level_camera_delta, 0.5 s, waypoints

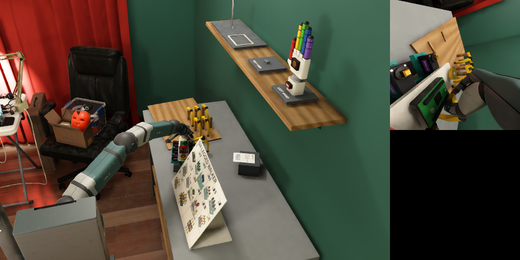R -6 1157 1528, 56 83 5, -6 -2 100, 11, tips 16 29 125, 17 64 126, 6 45 62. Base. Camera 1258, 0 58 81, 100 0 0

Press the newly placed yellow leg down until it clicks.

R500490500500500500506t499495500i499505500m500498509 B500500500
